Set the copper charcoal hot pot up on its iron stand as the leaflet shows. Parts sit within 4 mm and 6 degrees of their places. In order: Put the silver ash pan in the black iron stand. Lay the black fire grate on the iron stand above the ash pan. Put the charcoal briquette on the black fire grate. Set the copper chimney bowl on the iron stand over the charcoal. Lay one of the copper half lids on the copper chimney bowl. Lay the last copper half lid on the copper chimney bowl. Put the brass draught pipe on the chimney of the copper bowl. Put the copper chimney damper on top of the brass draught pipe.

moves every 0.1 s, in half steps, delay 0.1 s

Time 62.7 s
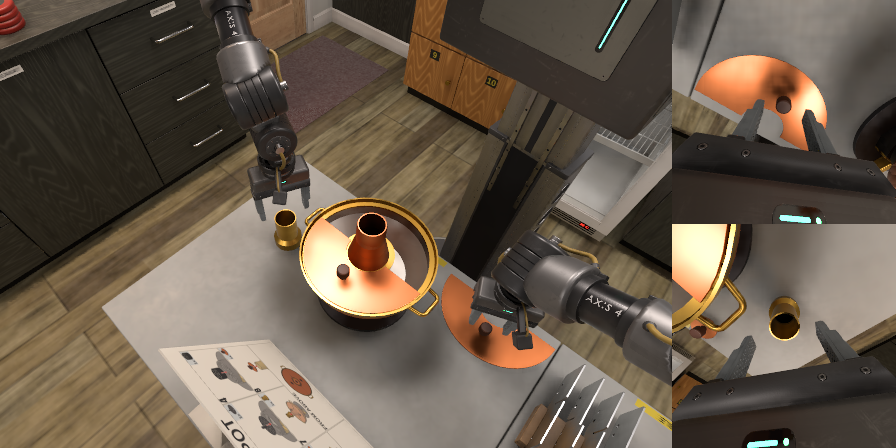C554 R472676384500600500407500463084e451568427 L575695327500600500406500533054e593596275

L501536502
L500530500
L501518502
hold
hold
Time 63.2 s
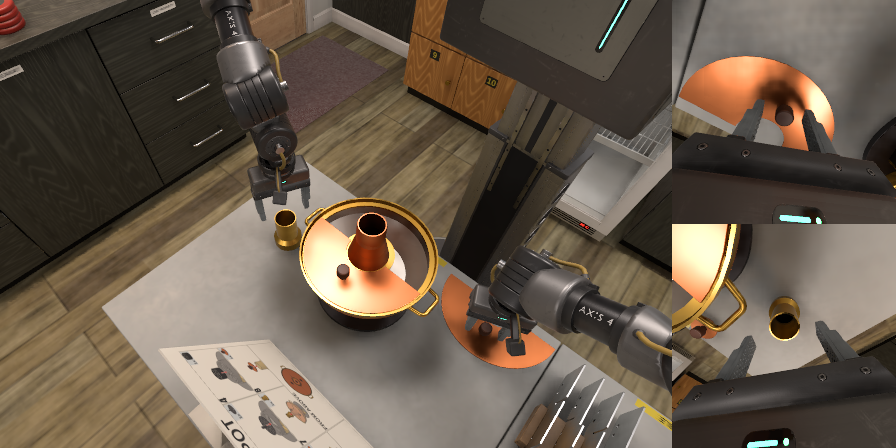C554 R472676384500600500407500463084e451568427 L576701327500600500406500533054e595600276

hold
L500500500500498500460
L500500500500498500460
L500500500500500500460
hold
L500500500500500500472
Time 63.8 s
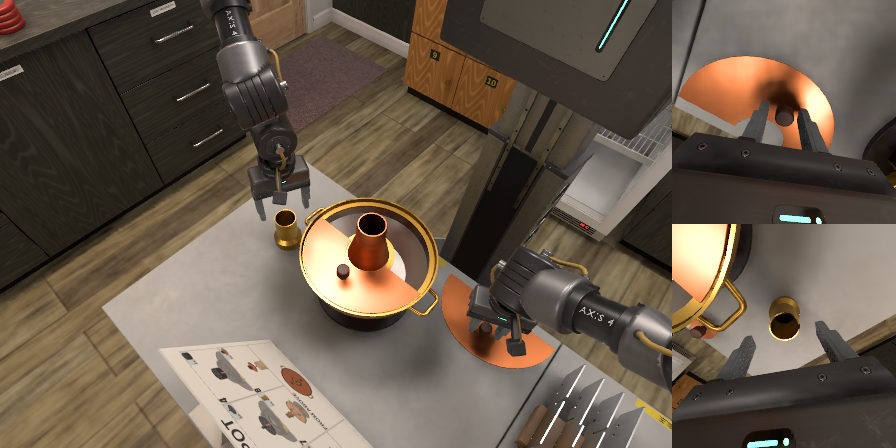C554 R472676384500600500407500463084e451568427 L576701327500600500405500532026e595600276

hold
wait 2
L500490500
L499472498
L496456497
L497452499
